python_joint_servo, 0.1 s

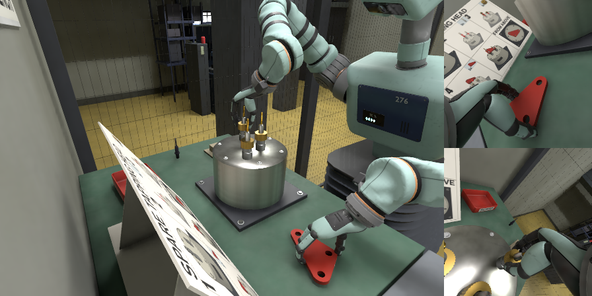R joints 147 47 -119 104 142 -110 173, 519 -150 189, -2 0 -100, 35 -94 -1, 24, tips 16 22 104, 19 57 106, 4 58 105. L joints 90 73 -84 123 67 -61 83, 527 161 16, -1 -3 -100, -94 34 0, 64, tips 13 -3 105, 18 -79 105, 3 -79 105. Torso joints 145. Base. Camera 848 387 429, -39 -81 -44, -89 45 -3
right.servo_j([2.570, 0.828, -2.086, 1.808, 2.471, -1.916, 3.014])
right.gripper.move(0.024)
right.move_thumb(0.016, 0.022, 0.104)
right.move_index(0.019, 0.057, 0.106)
right.move_middle(0.004, 0.058, 0.105)
left.servo_j([1.565, 1.276, -1.465, 2.140, 1.170, -1.060, 1.453])
left.gripper.move(0.064)
left.move_thumb(0.013, -0.003, 0.105)
left.move_index(0.018, -0.079, 0.105)
left.move_middle(0.003, -0.079, 0.105)
torso.move(0.145)
base.move(0.000, 0.000, 0.000)

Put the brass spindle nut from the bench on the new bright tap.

right.servo_j([2.599, 0.872, -2.101, 1.888, 2.341, -1.802, 2.863])
right.gripper.move(0.026)
right.move_thumb(0.014, 0.020, 0.104)
right.move_index(0.018, 0.058, 0.106)
left.servo_j([1.566, 1.273, -1.466, 2.139, 1.170, -1.063, 1.455])
left.gripper.move(0.048)
left.move_thumb(0.014, -0.036, 0.100)
left.move_index(0.017, -0.057, 0.105)
left.move_middle(0.003, -0.068, 0.105)
base.move(0.000, 0.000, -0.001)
